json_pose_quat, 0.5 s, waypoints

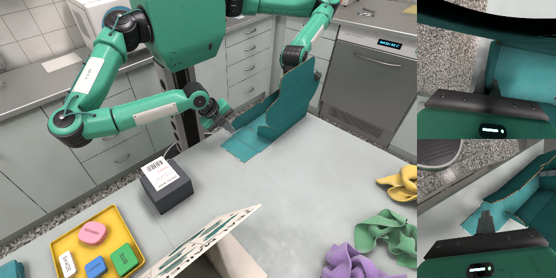R 461 -71 45, 16 51 -85, 17 83 53, 0. L 477 229 22, 9 2 -100, 13 -99 -1, 9. Camera 997 -460 625, -64 35 -68, 55 83 -10
{"right": {"position": [0.461, -0.071, 0.045], "rotation": [0.055, 0.104, 0.955, 0.271], "gripper": 0.000}, "left": {"position": [0.477, 0.229, 0.022], "rotation": [0.006, -0.997, -0.066, -0.045], "gripper": 0.009}}

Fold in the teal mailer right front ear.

{"right": {"position": [0.417, -0.041, 0.037], "rotation": [0.023, 0.119, 0.959, 0.258]}, "left": {"position": [0.476, 0.229, 0.010], "rotation": [0.006, -0.997, -0.067, -0.041], "gripper": 0.004}}
